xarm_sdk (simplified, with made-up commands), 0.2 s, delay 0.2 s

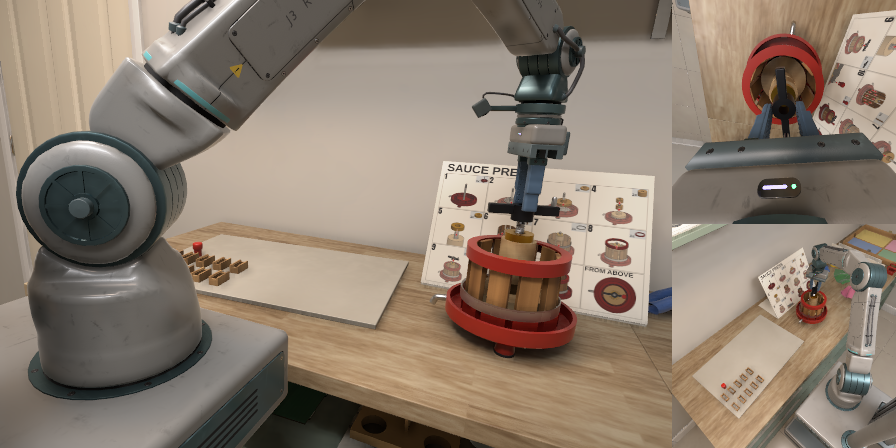R 517 -364 232, 0 0 -100, 96 29 0, 34. Base. Camera -193 -337 344, 89 38 -24, 41 -91 4
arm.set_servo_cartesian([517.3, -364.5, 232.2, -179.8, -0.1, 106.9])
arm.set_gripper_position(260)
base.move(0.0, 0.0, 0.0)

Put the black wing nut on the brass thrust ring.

arm.set_servo_cartesian([516.5, -364.4, 225.3, -179.8, -0.1, 106.8])
arm.set_gripper_position(0)
